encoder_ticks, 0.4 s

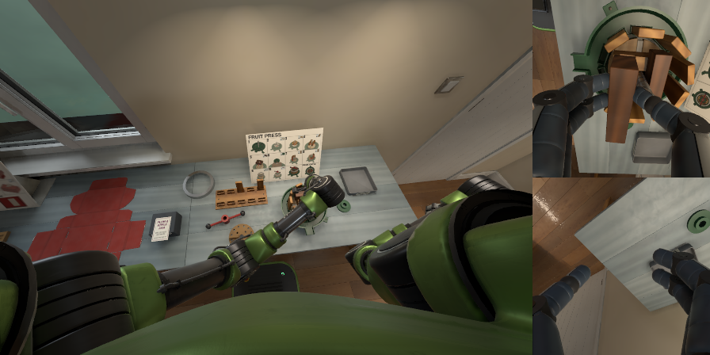R joints 66 12 118 -25 -95 -135, 245 -674 312, 15 -8 -98, 47 88 0, 65, tips 0 -42 145, 12 41 147, -12 40 147. L joints -61 21 93 -35 -91 -126, 395 -218 245, 1 1 -100, 100 0 1, 20, tips 0 19 145, 12 -18 147, -12 -18 147. Torso joints 740. Base. Head -6 59. Camera 101 -11 950, 51 -5 -86, -10 -99 0
2803,2187,3386,1764,963,513,65,0,-42,145,12,41,147,-12,40,147,1350,2287,3102,1647,1010,609,20,0,19,145,12,-18,147,-12,-18,147,740,0,0,2048,1982,2719

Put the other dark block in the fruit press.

2804,2187,3386,1764,963,513,65,0,-42,146,12,41,147,-12,41,147,1360,2271,3014,1644,1103,670,5,0,-5,134,12,1,139,-12,4,138,740,0,0,2048,1982,2719
